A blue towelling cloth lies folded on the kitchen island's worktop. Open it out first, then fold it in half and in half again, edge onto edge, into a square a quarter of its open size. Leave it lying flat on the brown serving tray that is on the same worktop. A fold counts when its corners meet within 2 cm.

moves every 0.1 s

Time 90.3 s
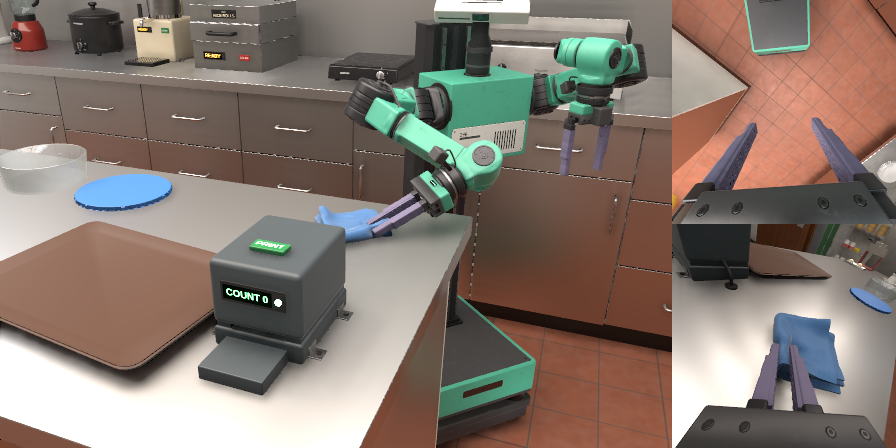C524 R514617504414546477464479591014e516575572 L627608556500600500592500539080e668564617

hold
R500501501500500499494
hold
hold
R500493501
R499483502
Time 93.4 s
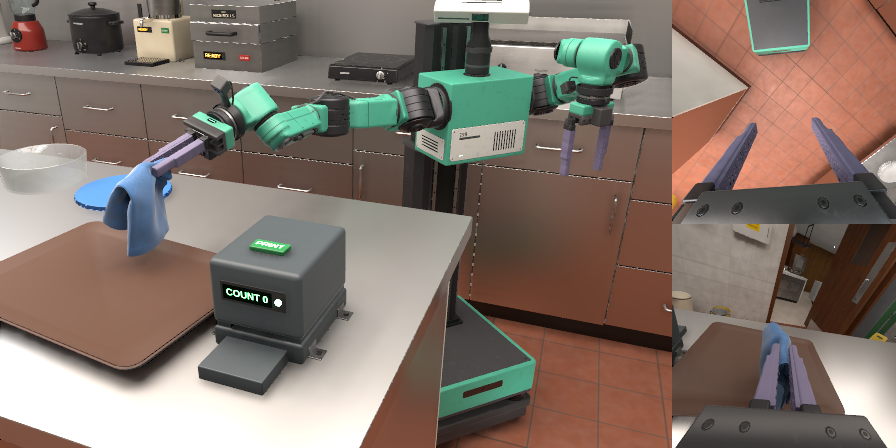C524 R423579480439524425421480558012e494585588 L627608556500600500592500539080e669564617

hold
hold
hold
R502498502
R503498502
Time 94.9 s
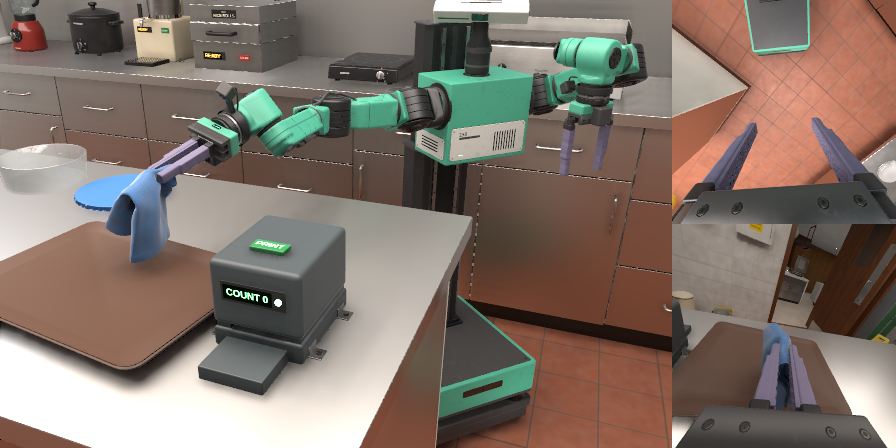C524 R427582476440524424420479556012e495585587 L627608556500600500592500539080e669564617

R520511484499497500500
R521511484500497500500
R522511485500496500500
R521513486500497500500
R521515487500497500500
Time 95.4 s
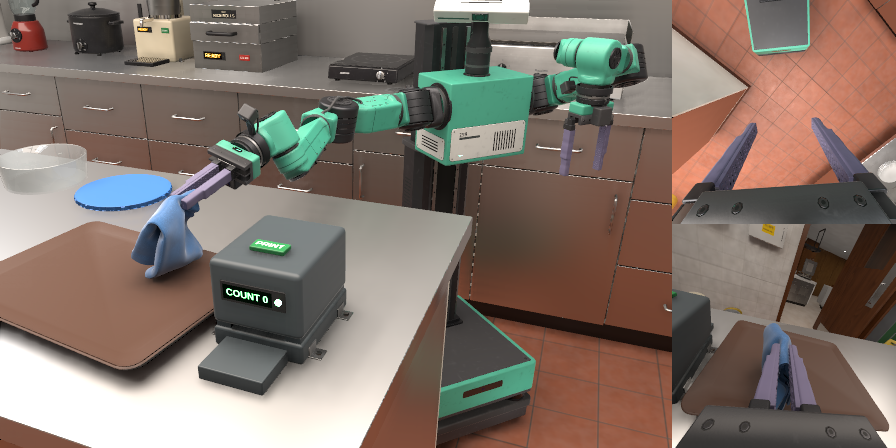C524 R438589467444523421417479552012e498586583 L627608556500600500592500539080e669564617

R519518489500497500500
R517521490500497500500
R516522491
R515522492500498500500
R514523493500497500500
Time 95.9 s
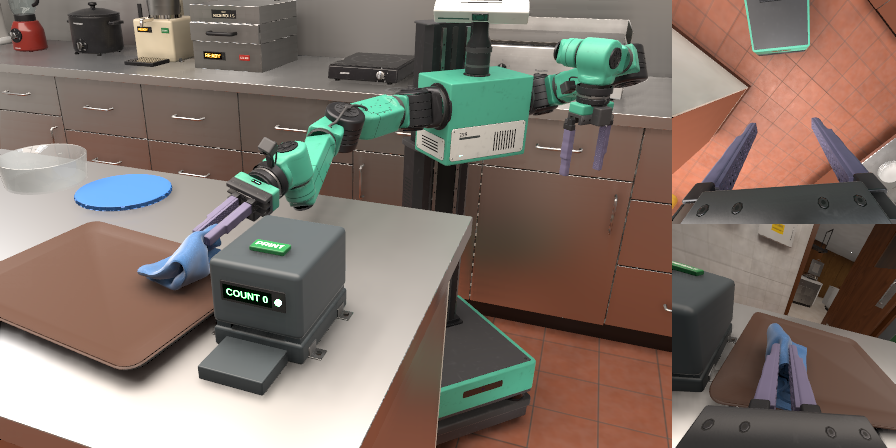C524 R446602460447523418415479549012e501589580 L627608556500600500592500539080e669564617

R513524494
R510520497
R509515498500499499500
R505508500
hold
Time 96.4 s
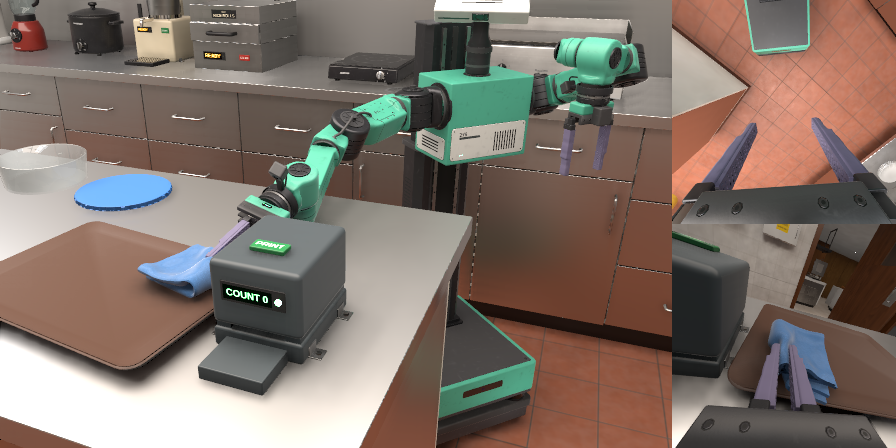C524 R450610458448523418415479548012e503593578 L627608556500600500592500539080e669564617

hold
R501501501
R502501501
R505501499
R509502497
R511502495
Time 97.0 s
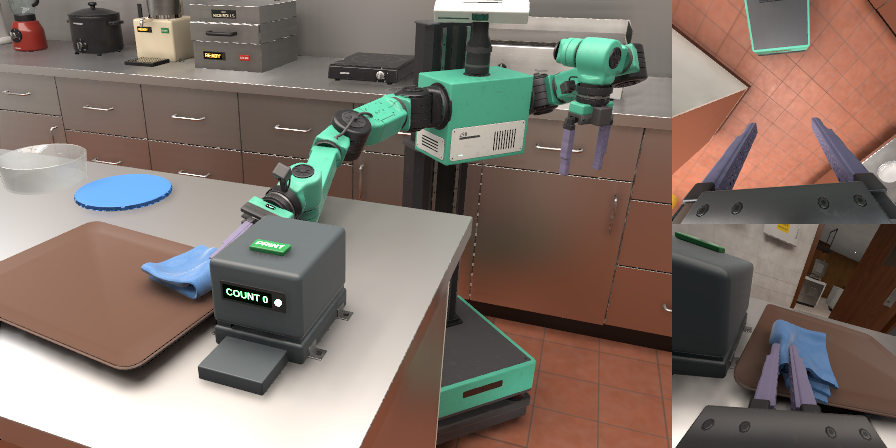C524 R452611457448523418415479548012e504593578 L627608556500600500592500539080e669564617

R511502495500499500524
R507501497
R503500499
R499497502
R500495503500500500504
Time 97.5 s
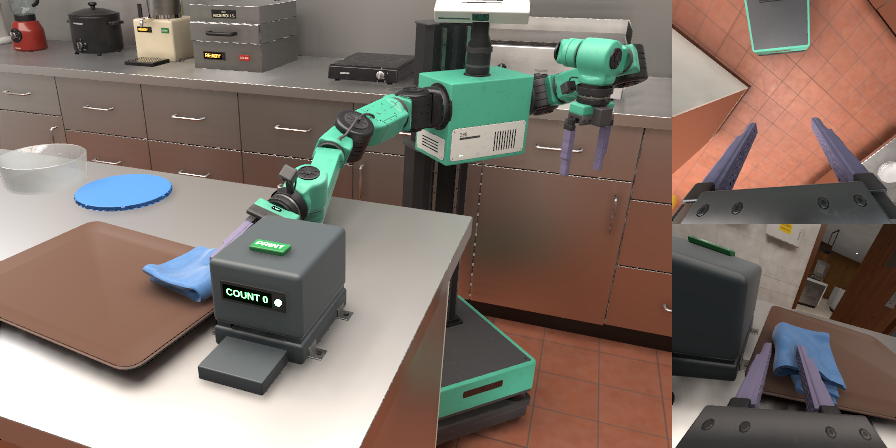C524 R455611455449523417414479547040e505594577 L627608556500600500592500539080e669564617

R501492504
R502487505
R503480510500501498500
R503475515500500496500
R501479524499500492500
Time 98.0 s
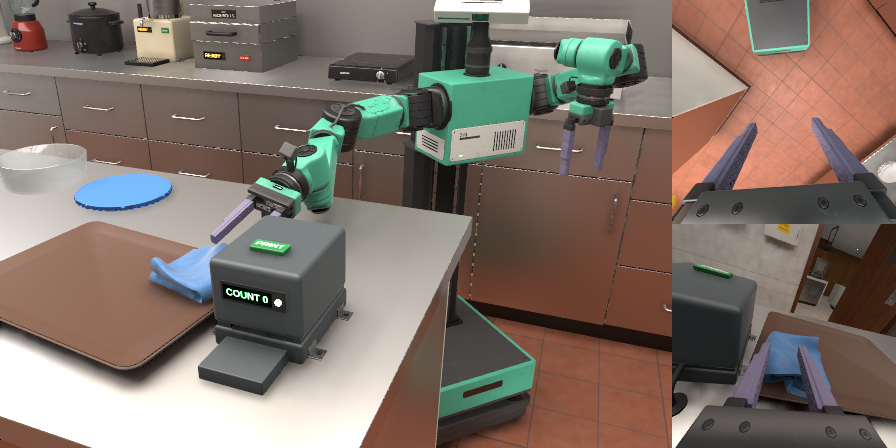C524 R456602460450525417414483547040e500590582 L627608556500600500592500539080e669564617

R500485530498501489500
R499490527498500488500
R500494519498500489500
R501497510499500493500
hold
